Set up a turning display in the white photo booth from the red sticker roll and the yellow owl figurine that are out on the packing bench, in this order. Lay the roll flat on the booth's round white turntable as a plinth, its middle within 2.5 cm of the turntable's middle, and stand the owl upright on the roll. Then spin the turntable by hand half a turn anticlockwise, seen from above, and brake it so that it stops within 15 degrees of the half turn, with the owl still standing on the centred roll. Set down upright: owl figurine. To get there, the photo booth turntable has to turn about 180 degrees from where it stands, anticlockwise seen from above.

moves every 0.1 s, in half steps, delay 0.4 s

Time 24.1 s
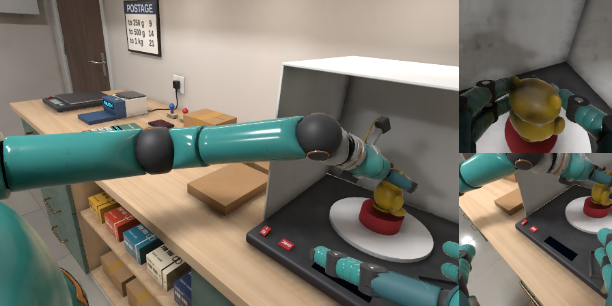C525 R548549303487543589599510510126t500425646i512574647m488574647e546589215 L590562371583545532536500407044t500531645i512469647m488470647e472555375

Lt500502500i500498500m500498500
Lt500503500i500496500m500496500
Lt500504500i500495500m500495500
Lt500509500i500490500m500490500
Li500492500
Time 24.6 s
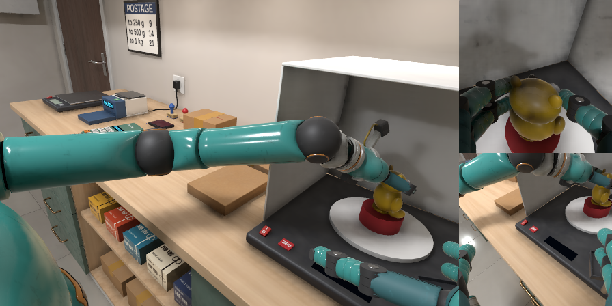C525 R548549303487543589599510510126t500425646i512574647m488574647e546589215 L590563372583545532536500407047t500533646i512469647m488470647e471555375

hold
Lm500497500
hold
hold
L481498493
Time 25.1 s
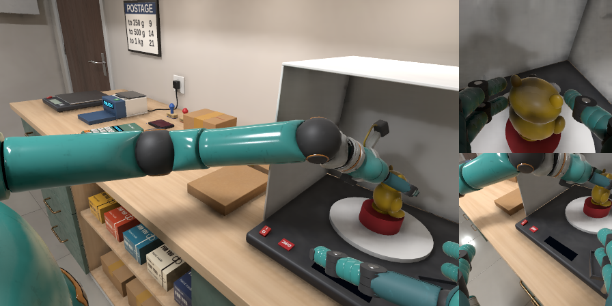C525 R548549304487543589599510510126t500425646i512574647m488574647e546589215 L590563372583545532536500407065t500542646i512459647m488460647e471555375

L462496486e481508534
L444496482500500502500e476510541
L434498480499498504500t500496500i500504500m500504500e474514539
L431514488497494508500t500495500i500505500m500505500e475518535
L435528501497492510500t500495500i500505500m500505500e475518531
L444542512494490513500t500495500i500505500m500505500
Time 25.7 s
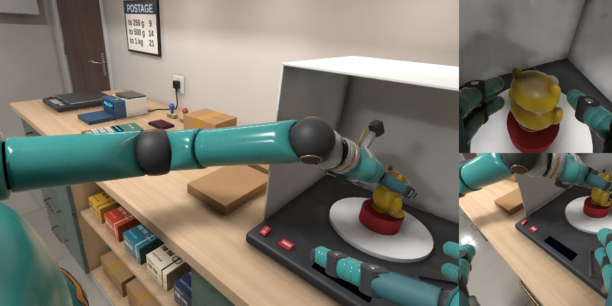C525 R548549304487543589599510510126t500425646i512574647m488574647e546589215 L582563369583546532536500407068t500543646i512458647m488458647e468557381

L455546520494488515500t500495500i500505500m500505500
L475548521494490513500t500495500i500505500m500505500
L497544518497494508500t500495500i500505500m500505500
L510538514t500495500i500505500m500505500
L516532513t500494500i500506500m500505500
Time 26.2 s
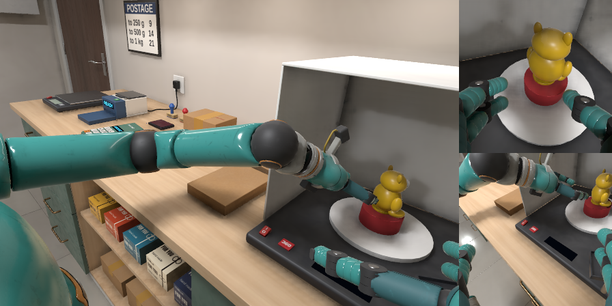C525 R548549304487543589599510510126t500425646i512574647m488574647e546589215 L566571370576554536543500410054t500536646i512465647m488465647e462563388

L519526509t500494500i500506500m500505500
L517522507t500494500i500506500m500505500e505500495
L509512505t500494500i500506500m500505500
Lt500494500i500506500m500505500
L500500500t500494500i500506500m500505500
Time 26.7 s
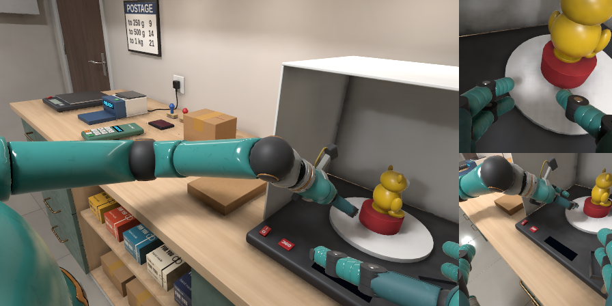C525 R548549304487543589599510510126t500425646i512574647m488574647e546589215 L568581374573557537545500411039t500528646i512473647m488472647e462567387

Lt500494500i500506500m500505500
Lt500494500i500506500m500505500
Lt500494500i500506500m500505500
Lt500494500i500506500m500506500
Lt500494500i500506500m500506500
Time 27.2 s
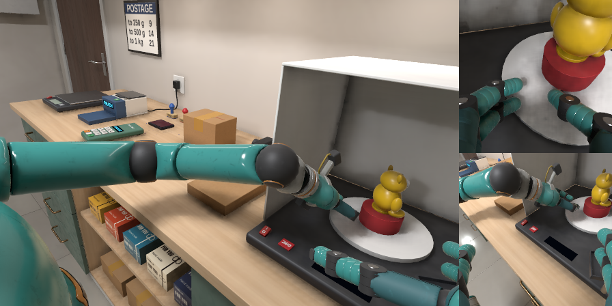C525 R548549304487543589599510510126t500425646i512574647m488574647e546589215 L569582375573557537545500411023t500520646i512480647m488478647e462567387

Lt500494500i500506500m500506500
Lt500494500i500506500m500506500
Li500506500m500506500
L500504500m500506500
L500508500t500498499i500502499m500501499
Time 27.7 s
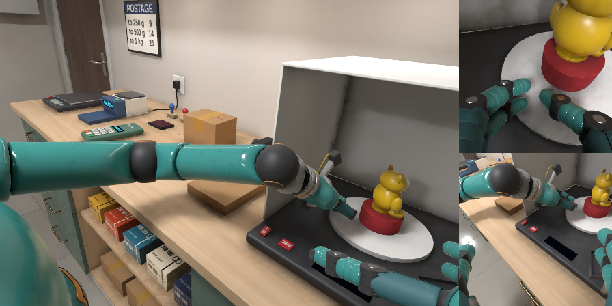C525 R548549304487543589599510510126t500425646i512574647m488574647e546589215 L569582375573557537545500411004t500510646i512490647m488487647e462567387

L500508500t500496498i500504498m500503498
L500506500t500494497i500505498m500504498
L500508500t500491496i500507497m500506498
L500508500i500507497
L500500500
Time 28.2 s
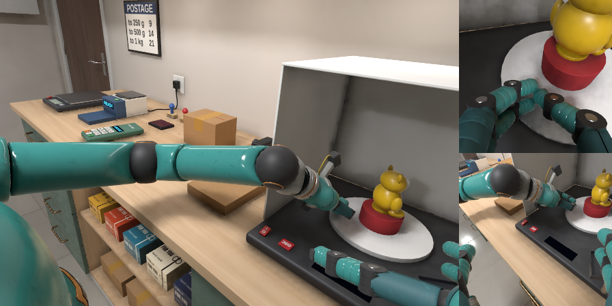C525 R548549304487543589599510510126t500425646i512574647m488574647e546589215 L569583375573557537545500411000t500505645i512495647m488493646e462568387

Lt500494497
hold
hold
hold
hold
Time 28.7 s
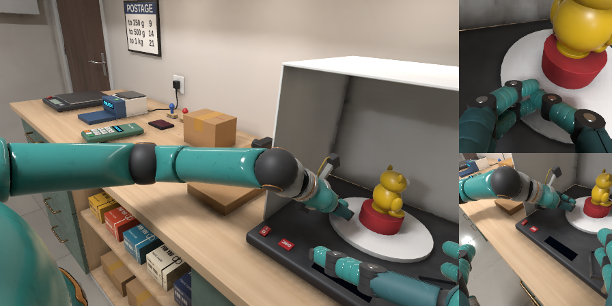C525 R548549304487543589599510510126t500425646i512574647m488574647e546589215 L569584375573557537545500411000t500503645i512496646m488495646e462568387

L500502500
L500506500
L499506490
L499506480498504502500
L501506468498506502500
L504506458500506500500
L509506451500508500500
L516504450500508502500
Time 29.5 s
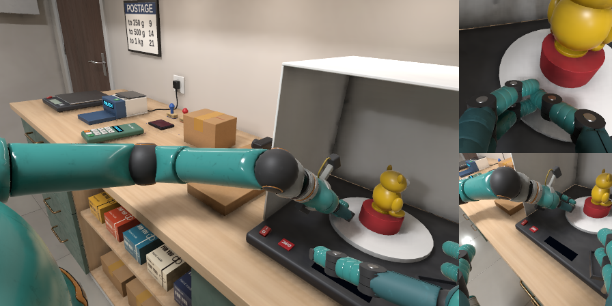C525 R548549303487543589599510510126t500425646i512574647m488574647e546589215 L569584372574557536544500410000t500503645i512496646m488496645e462568386

L526504449500508502500e523490469
L533504452500508500500e525488465
L539504457500508500500e524490463
L542504464500508500500e524490461
L543504472500508500500e522486463
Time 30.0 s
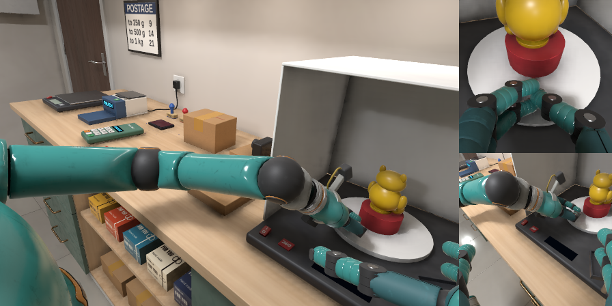C525 R548549304487543589599510510126t500425646i512574647m488574647e546589215 L572584360576558531538500408000t500503645i512496646m488496645e466568380

L540504478498508500500m500503499
L533504485498506500500i500506498
L526506490500504500500
L515506494500504500500
Lt500495498i500505498m500503499
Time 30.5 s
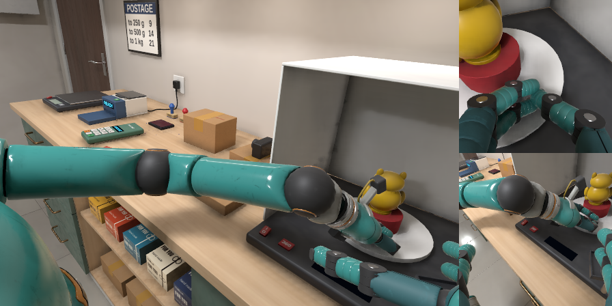C525 R548549303487543589599510510126t500425646i512574647m488574647e546589215 L584584351578557525531500405000t500503645i512496646m488495646e472564371

hold
hold
Lt500495498
Li500504498m500502499
Lt500496498
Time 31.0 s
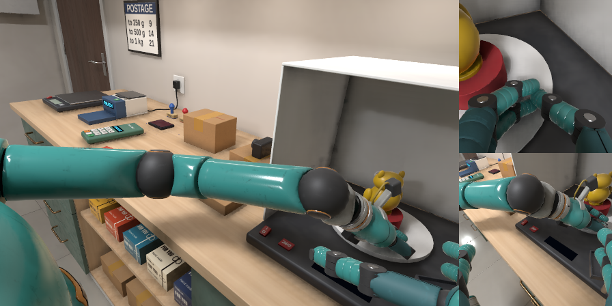C525 R548549303487543589599510510126t500425646i512574647m488574647e546589215 L586584350579557524529500404000t500503645i512496646m488495645e473563368

hold
Lt500495497m500503499
Li500505497
Lt500494497i500506497m500504499
Lt500493497
L498494500
L493478503500498502500m500504498
L470472512500494500500t500495498m500503499
L438482525500490500500i500505498
L428492546500488500500m500503499e464514565
L440496566500486500500t500495498m500503499e463508561
L459502575500486502500t500496498e469506548
L476506577500486502500i500504498m500502499e474506537
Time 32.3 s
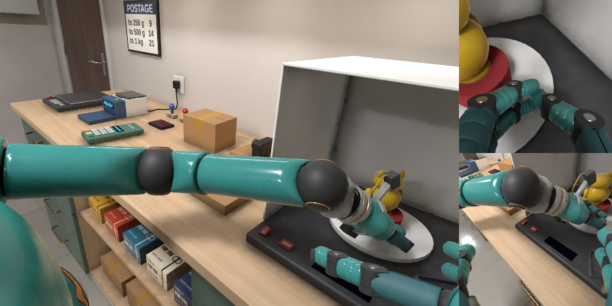C525 R548549303487543589599510510126t500425646i512574647m488574647e546589215 L581580352578557526532500405000t500503645i512496646m488495646e471564374

L490514557500490500500e483508522
L496520530
L499524508i500505498m500503499
L500520500
L501510492
